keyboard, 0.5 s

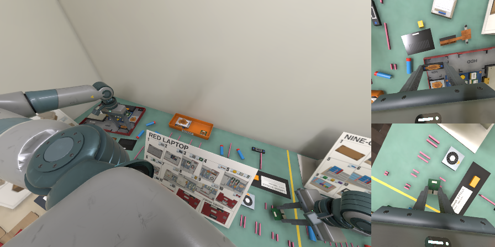R 396 617 54, -13 99 7, 0 -7 100, 32. L -388 594 498, 0 100 0, -97 0 22, 69. Base. Head 40 49. Camera 657, 0 75 66, 100 0 0

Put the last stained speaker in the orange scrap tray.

R> x31 L> d120 r4 s1 e3 x10
